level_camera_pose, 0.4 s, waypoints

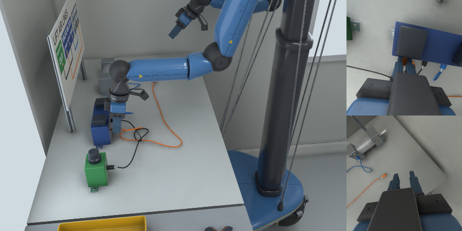R -13 624 1523, -57 79 23, 37 0 93, 30. L -221 758 1007, -17 98 -2, -10 0 100, 13. Base. Camera 810, -2 58 82, 100 3 0
R497656631443579523537500593030 L445689502483598498490500600013 B500500500

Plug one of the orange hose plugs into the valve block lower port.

L441689501482598498490500600007
